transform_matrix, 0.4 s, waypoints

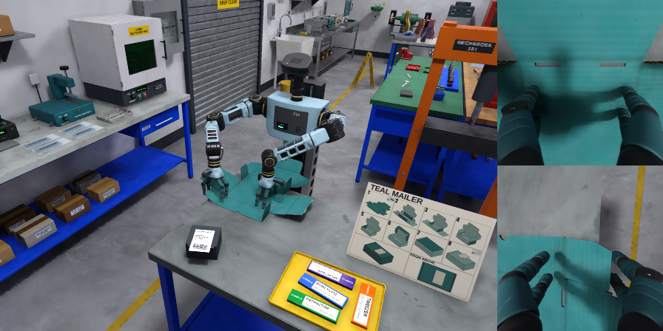R 617 -155 28, 22 17 -96, 4 -98 -17, 85, tips 19 -51 131, 19 50 131, -19 50 131, -19 -51 131. L 504 68 15, 0 0 -100, 100 0 0, 112, tips 18 66 131, 19 -66 131, -19 -66 131, -19 66 131. Base. Camera 1651 610 950, -75 -42 -51, -50 86 2
right matrix: 0.974 0.042 0.222 0.617 0.003 -0.985 0.174 -0.155 0.226 -0.168 -0.959 0.028; gripper: 0.085; thumb: 0.019 -0.051 0.131; index: 0.019 0.050 0.131; middle: -0.019 0.050 0.131; ring: -0.019 -0.051 0.131
left matrix: 0.003 1.000 -0.002 0.504 1.000 -0.003 -0.001 0.068 -0.001 -0.002 -1.000 0.015; gripper: 0.112; thumb: 0.018 0.066 0.131; index: 0.019 -0.066 0.131; middle: -0.019 -0.066 0.131; ring: -0.019 0.066 0.131
base: 0.000 0.000 0.000

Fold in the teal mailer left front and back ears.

right matrix: 0.975 0.030 0.220 0.617 -0.008 -0.986 0.169 -0.111 0.222 -0.166 -0.961 0.062; index: 0.019 0.051 0.131; ring: -0.019 -0.050 0.131
left matrix: 0.009 1.000 -0.006 0.504 1.000 -0.009 -0.001 0.069 -0.001 -0.006 -1.000 0.011; gripper: 0.102; thumb: 0.020 0.065 0.132; index: 0.019 -0.063 0.132; middle: -0.019 -0.064 0.133; ring: -0.019 0.063 0.132
